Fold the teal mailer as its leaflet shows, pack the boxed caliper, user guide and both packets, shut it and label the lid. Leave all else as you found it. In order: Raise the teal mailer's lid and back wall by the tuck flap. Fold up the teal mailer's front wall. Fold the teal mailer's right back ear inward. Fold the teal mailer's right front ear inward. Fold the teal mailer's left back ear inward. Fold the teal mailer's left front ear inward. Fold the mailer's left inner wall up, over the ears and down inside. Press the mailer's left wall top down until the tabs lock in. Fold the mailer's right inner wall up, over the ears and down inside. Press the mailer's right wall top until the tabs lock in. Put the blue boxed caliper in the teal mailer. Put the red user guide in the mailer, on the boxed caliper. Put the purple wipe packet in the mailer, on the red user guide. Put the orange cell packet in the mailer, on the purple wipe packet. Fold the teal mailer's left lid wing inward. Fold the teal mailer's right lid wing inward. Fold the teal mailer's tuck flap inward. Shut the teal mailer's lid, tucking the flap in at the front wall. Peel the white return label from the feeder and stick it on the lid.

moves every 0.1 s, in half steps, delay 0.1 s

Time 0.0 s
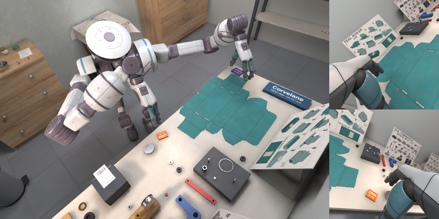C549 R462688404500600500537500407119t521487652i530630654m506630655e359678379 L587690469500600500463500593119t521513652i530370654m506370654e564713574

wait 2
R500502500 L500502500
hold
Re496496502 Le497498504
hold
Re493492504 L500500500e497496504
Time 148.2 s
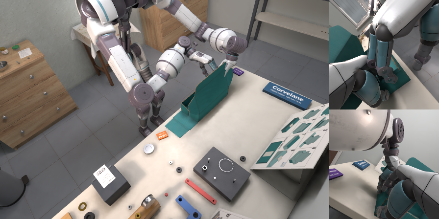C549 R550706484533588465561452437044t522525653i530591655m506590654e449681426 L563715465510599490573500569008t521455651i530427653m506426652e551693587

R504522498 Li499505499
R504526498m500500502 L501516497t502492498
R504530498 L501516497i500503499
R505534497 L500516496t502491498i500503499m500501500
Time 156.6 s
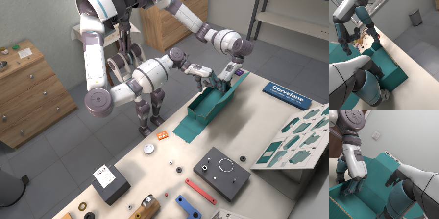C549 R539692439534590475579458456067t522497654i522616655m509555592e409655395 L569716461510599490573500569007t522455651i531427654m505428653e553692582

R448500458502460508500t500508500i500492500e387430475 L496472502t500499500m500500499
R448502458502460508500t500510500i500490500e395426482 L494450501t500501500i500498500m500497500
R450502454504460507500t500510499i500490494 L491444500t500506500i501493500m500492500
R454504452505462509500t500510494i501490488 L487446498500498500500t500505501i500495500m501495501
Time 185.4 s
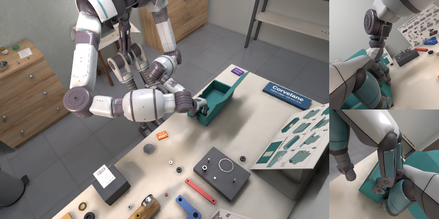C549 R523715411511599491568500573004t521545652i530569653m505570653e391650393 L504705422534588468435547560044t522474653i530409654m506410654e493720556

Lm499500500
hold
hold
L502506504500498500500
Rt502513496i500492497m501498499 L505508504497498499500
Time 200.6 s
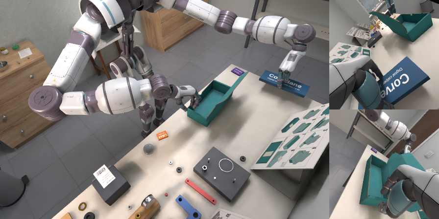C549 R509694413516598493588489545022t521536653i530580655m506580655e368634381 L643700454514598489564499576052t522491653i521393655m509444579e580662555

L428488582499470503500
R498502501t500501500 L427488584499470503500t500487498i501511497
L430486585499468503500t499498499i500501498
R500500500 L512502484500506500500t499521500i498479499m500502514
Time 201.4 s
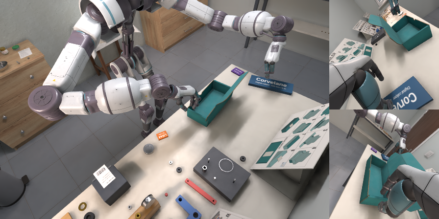C549 R509694413516599493589489545021t521537653i530579655m506579655e368634381 L630698469516598493548498588038t522482652i522402652m509446591e575672581

hold
Lt500500501i500497502m500501504
Lt499517504i501481506m499499525
Lt499532503i503469505m497468557
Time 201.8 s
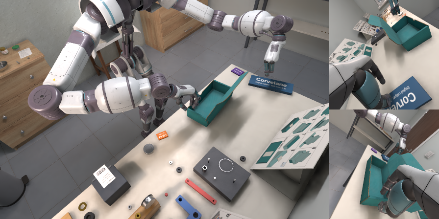C549 R509693414516598492588489545021t521537653i530579655m506579655e368634381 L630697470516598492548499588018t523469651i524415651m509447588e575672581

Lt499536500i505464500m497437559
Lt500527497i505476497m498430535
Lt500515497i503488497m500456509
Lm500480500
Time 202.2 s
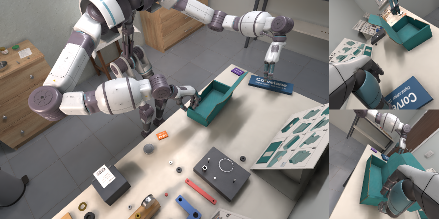C549 R509694413516598493589489545021t521537653i530579655m506579655e368634381 L630697469516598492548499588105t522508654i528374655m505390655e575672581

hold
hold
L527520499507498512500t500499500i501498499m500501499
L552538499511498524500t500495501i501501499m500505499
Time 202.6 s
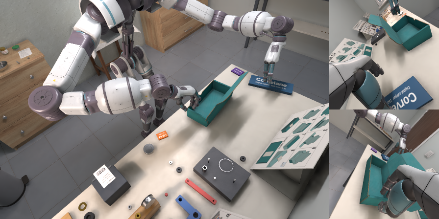C549 R509694413516598493589489545021t521537653i530579655m506579655e368634381 L630697469516598492548499588119t522514652i529375655m505370655e575672581

L549546499511498524500t500494501i500501499m500505500
L533546498507500517500t500494501i500498499m500506501
L516544500504500507500i500496498m500504500
R498498501 L504540503i500495498m500503500
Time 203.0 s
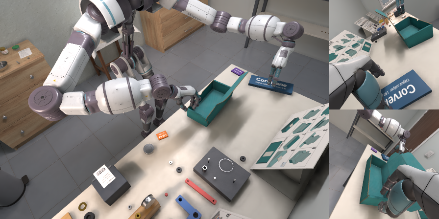C549 R509694413516598492589489545021t521537653i530579655m506579655e368634381 L638707469500600499547501588108t522507653i529382657m506376655e577668569

L498526501t500499501i500491498m500499500
Lt500493501i500495499m500501500
Lt500499500i500493498m500501500
Li500499499
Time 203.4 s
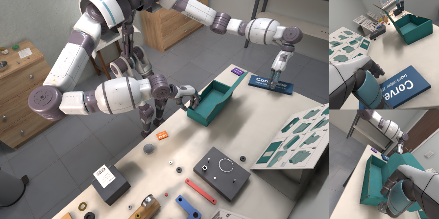C549 R509694413516598492589489545021t521537653i530579655m506579655e368634381 L639712469500600499547501588106t522504654i529378656m506378655e577669568

L500504500
L502514499
L500528496
L500532496
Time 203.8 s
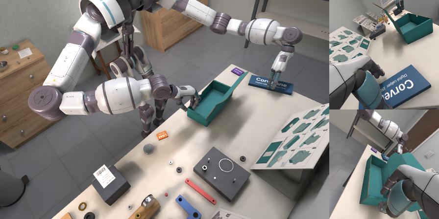C549 R509694413516598492589489545021t521537653i530579655m506579655e368634381 L639713469500600499547500588104t522505654i529382657m506379654e576670567

L501528497503500501500i501492498
L502522499t500492501i500496499m500503500
L501518497t500484502i500502500m500506500
L500512500t500502500i500496499m500499500
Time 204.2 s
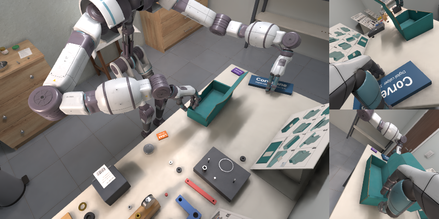C549 R509694413516598492589489545021t521537653i530579655m506579655e368634381 L639720468500600501547500588104t522503654i530377656m506380654e576671565

L500504500i500497498
Lt500508499m500497500
Lt500503499i500498499m500502500
Lt500497499i500498498m500506500
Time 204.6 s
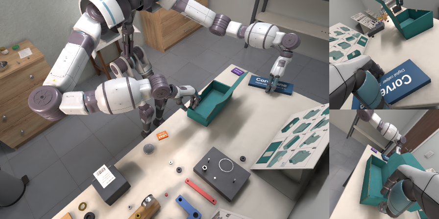C549 R509694413516598492588489545021t521537653i530579655m506579655e368634381 L639721469500600500547500588103t521503654i529379656m506381654e575671565

Lt500494499i501501498m500510500
Lt500491499i501503498m500512500
Lt500490500i500504498m500512501
Lt500490500i500505499m500512500
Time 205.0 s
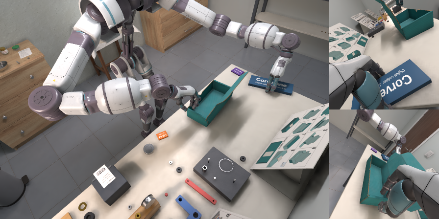C549 R509694413516598493589489545021t521537653i530579655m506579655e368634381 L639721468500600500547500588091t522497653i530383655m506389654e575671565

Lt500499500i500507500m500500501
Li500509500m500499500
Li500510500
Lt499498500i500499500m500501500
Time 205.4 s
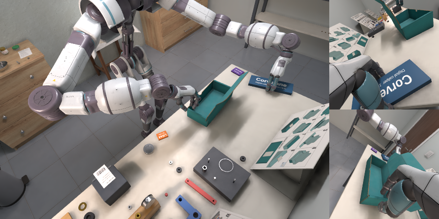C549 R509694413516598492588489545021t521537653i530579655m506579655e368634381 L639721468500600500547500588082t522494653i530391655m506392654e575671565

Lt500484500i500505500m500505500
Lt501470498i500514499m500510499
Lt503462495i499523498m500514498
Lt502464496
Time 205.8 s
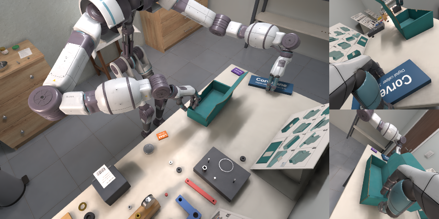C549 R509694413516598492589489545021t521537653i530579655m506579655e368634381 L639721468500600500547500588079t521491653i530392654m506392654e575671565

Lt503463495i500525498m500516498
L500500500
L499488498
L496474497
L496464497
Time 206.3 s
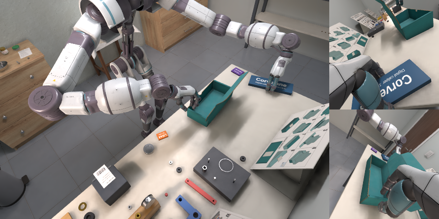C549 R509694413516598493589489545021t521537653i530579655m506579655e368634381 L639720468500600501547500588078t522491653i530393655m505393654e575671565

L497468499
L499480498
L500490500
hold
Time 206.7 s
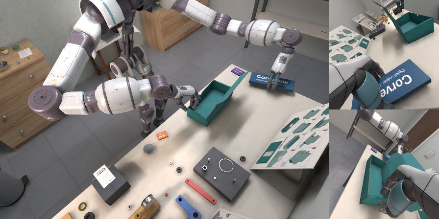C549 R509694413516598492589489545021t521537653i530579655m506579655e368634381 L639714468500600501547500588078t522491653i530393655m505393654e576670566

hold
hold
hold
Rt500504500i500496500m500496500 L470478512500484500500
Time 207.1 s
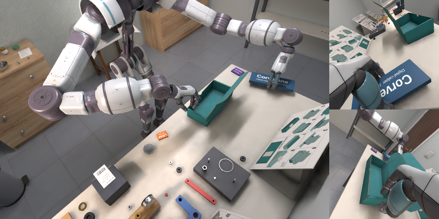C549 R509694413516598492589489545021t521537653i530579655m506579655e368634381 L639713468500600501547500588078t522491653i530393655m505393654e576669566

R497500499t500505499i500497499m500498499 L439460526500468500500
R495498503t501514496i500491497m500495498 L425456538499462498500
R495498503t500501500i500499500m500499500 L423458539497462499500
R497500499500502500500t501506498i500496499m500497499 L422466533498462501500
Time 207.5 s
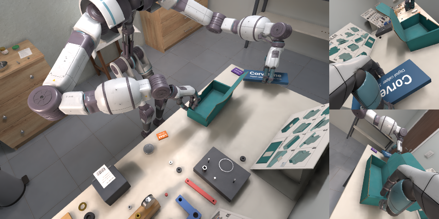C549 R509693413516598493588489545006t522547651i530572653m506575654e368634381 L627706473501600501527499596078t522491653i530394655m505393654e572675581

R498502496t501511496i500492497m500495498 L419474527499462503500
Rt500496501i500502501m500501501 L417478524499462503500
Rt500499501i500501501m500500501 L413480524499462503500
R496500502t499491503i500506502m500502501 L412482522498462501500
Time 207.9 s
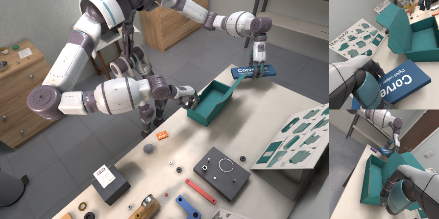C549 R508694413516598493589489545003t522548651i530571653m506573654e367634381 L609700479500600500498500600078t522491653i530394655m505393654e565680599

R496500500i500502501 L413486520498462501500
R497500499500502500500i500502501 L414488510499462503500
R499500498 L414492496501462502500
R499502498 L419496476501462502500
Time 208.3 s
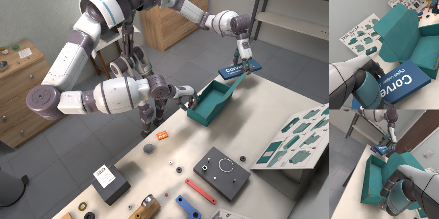C549 R508694413516598493589489544011t521542653i530574655m506574654e367633381 L590697483500600499469501595078t522491653i530394655m505393654e558684610

R497502499t500499500 L422500460501462502500t501462495i499523498
R497502499 L421500454500462500500
R497500499 L419500450502462499500
R496500500498502501500 L419502450502464499500
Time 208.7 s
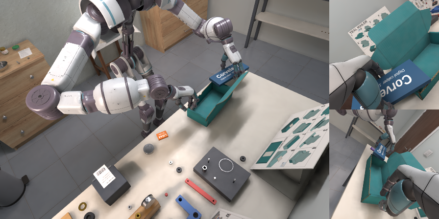C549 R507694413516598492589489544012t521542653i530574655m506574654e366633381 L573697475500600499443501582078t522491653i529393655m505393654e551693601

R496500500 L422504449502468499500
R497500499 L429506443502476499500
R497500499 L437504434503484501500
R497500499 L445504427
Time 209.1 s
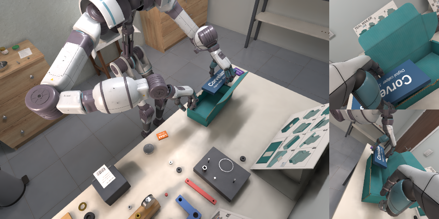C549 R506694413515598491590490543012t521542653i530574655m506574654e366633381 L557698464500600499426501568078t522491653i529393655m505393654e544703583

R497500499501502497500 L450506425
R498500501 L455508424
R496502502500500500500 L457510428
L463518436
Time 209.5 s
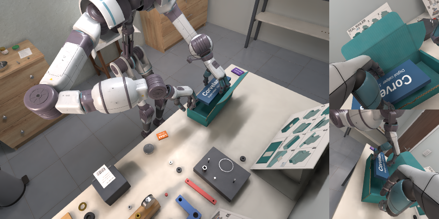C549 R506694413516598492590489542012t521542653i530574655m506574654e364633382 L547699447499600500425500566078t522491653i529393655m505393654e540706563

R497500499 L473526449
L487518471497500499500
L495506491
R501500502500502500500
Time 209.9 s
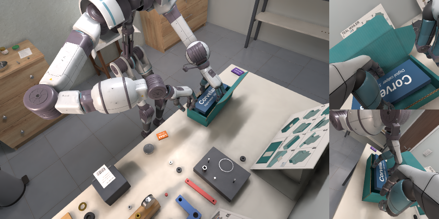C549 R505694412516598492590489543012t521542653i530574655m506574654e364632382 L542703438500600500425500566078t522491653i529393655m505393654e536708554

hold
R500500500
hold
hold
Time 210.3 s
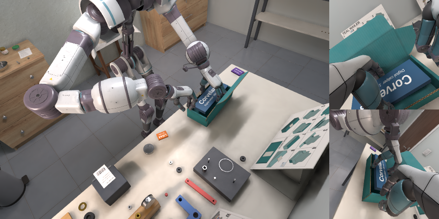C549 R506694413516598491590489542012t521542653i530574655m506574654e364632382 L542703439500600499425500567078t522491653i529393655m505393654e536708555

hold
R500498500
hold
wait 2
R521506509 L498518492
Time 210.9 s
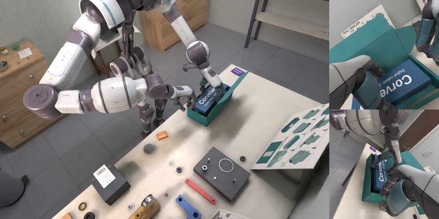C549 R506694413516598491590489542012t521542653i530574655m506574654e364632382 L542703439500600499425500567078t522491653i529393655m505393654e536708555

R541512521 L497536486
R551518527 L500550487
R550514525 L504548491e495506516
R548514526498498501500 L503550496
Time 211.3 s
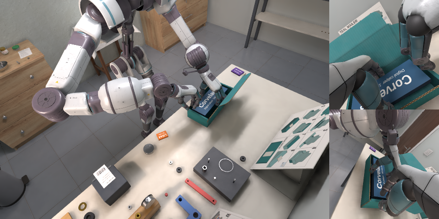C549 R512696416516598492590489542012t521542653i530574655m506574654e372638380 L542709436500600499425501566078t522491653i529393655m505393654e534709555

R549512524 L502550499
R552516520 L503558496
R553520515 L504562498t503465495i500522498m501513498
R543540500e538524500 L502564499505500504500t504470497i500518499m501511499
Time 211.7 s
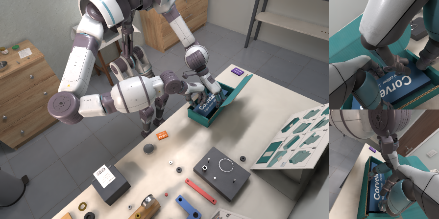C549 R522698422515598491590490543012t521542653i530574655m506574654e384645380 L542713436502600497425503566077t519491653i529394655m505394655e533709558

R529558487 Lt503479499i500512500m501507499
R518562483 Lt501493500i500504500m500503499
R515552485 Lt500501500i499500500m500500499
R510540490 Li499500500m500499499
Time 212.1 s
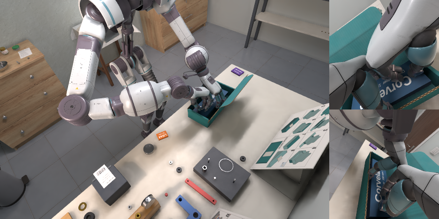C549 R528709422515599491590490542012t521542653i530574655m506574654e390650381 L542713436501600498425502566078t518491653i529393655m505393655e533710557

R506534494i500501500 Lt502502500i500499500
R502530495 Lm500498499
Ri500504501 Lt503505499i500498500m500496499
Ri501505502 Lt504509499i500496500m500494499
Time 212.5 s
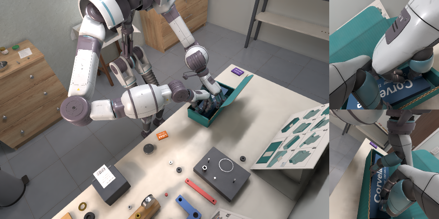C549 R529713422517598491590488542010t521542653i529571653m506574654e390652382 L542713436500600499424501565079t517491654i529391655m505392655e533710556

Lt505509499i501496500m501493498
Ri501506503 Lt507509499i501498500m501492498
Lt508510499i501501500m502491498
Ri501507503 L505556497t509510498i500502500m501491497
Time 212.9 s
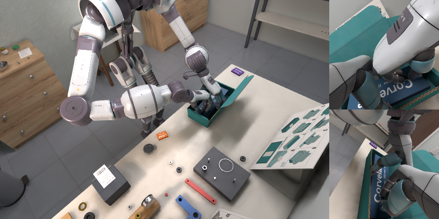C549 R529713422517598492590488542010t521542653i529571653m506574654e390653382 L542713436499600500424500566081t517491654i530387655m505392656e533710556

L505540497t509511498m501490497
Ri501508503 L503520496t506506499m500496498
Ri501509503 L502500499t504505499m500499498
Ri501510503 L502478499t503497499i500505500m499502498e510490501
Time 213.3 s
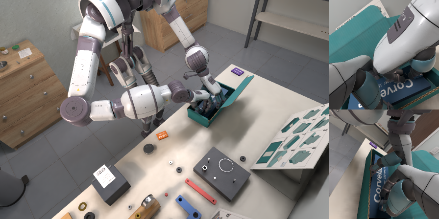C549 R529713422517598492590488542010t521542653i530571654m506574654e390653381 L542713436499600500425499566080t519490654i530389655m506392656e533710556

Ri501512503 L500452500t503484499i500513500m500507498
Rt500498500i501511502m500503500 L497434506t503470496i500523499m500514498
R500508500i499499499 L495444537t502468494i500523497m500514498
R500500500500500500500t500497501i499494499m500501501 L502502499t499513501i500494500m500498501
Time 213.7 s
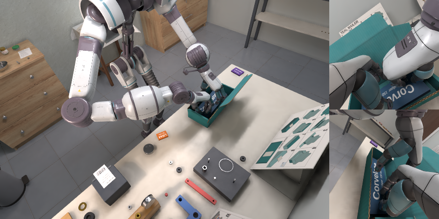C549 R529715421515598491590490542015t522542653i531582656m506575654e390653382 L542705436500600499425501566053t522474653i530403655m506399654e535708553

Rt500496501i499494498 Lt498525503
Rt500499501i500497499m500499500
L499504498
Rt500501500
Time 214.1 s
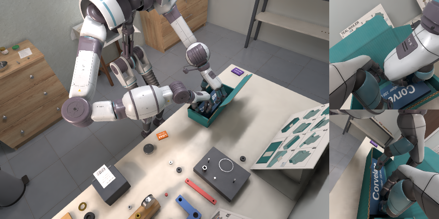C549 R529714421515598491590490542016t521539653i530576655m506576655e390652382 L542704436500600499425501566067t521485654i530398655m506397655e535708553

L498504505
R499500503 L503492530
R497494504 L508476566
R496488505 L513462591e522496566
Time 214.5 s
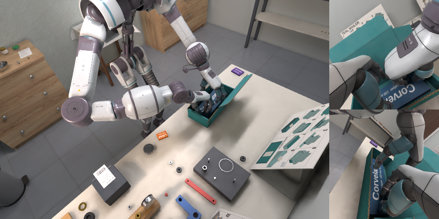C549 R529714421516598491590490543015t521540653i530576655m506575654e390652382 L542703439500600499425501566070t521487653i530397655m506397655e535708555

R495486507t500501500i500499500 L511458596e523494567
R493476508t500503499 L518470597e518492576
R489460506t500501500 L527486597501502502500e515492592
R484448504i500499500m500499500 L534496588503510501500e516484602
